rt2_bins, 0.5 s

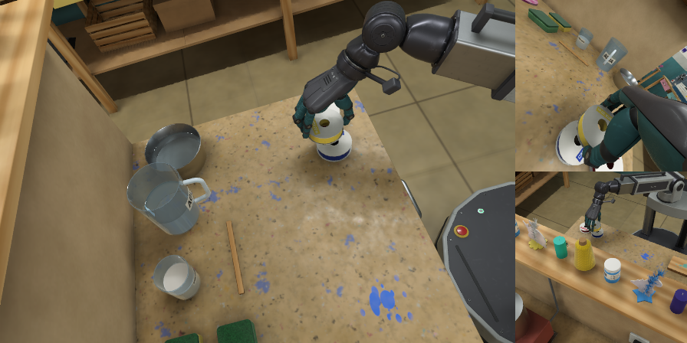R 634 -265 87, 1 0 -100, 100 0 1, 73, tips 15 4 122, 22 93 122, 4 92 123, -12 87 120, -28 87 105. Camera 764 204 712, 5 -54 -84, -96 20 -18

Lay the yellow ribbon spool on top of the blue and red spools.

0 116 101 120 128 128 128 95 128 128 128 128 128 128 128 128 128 128 128 128 128 128 128
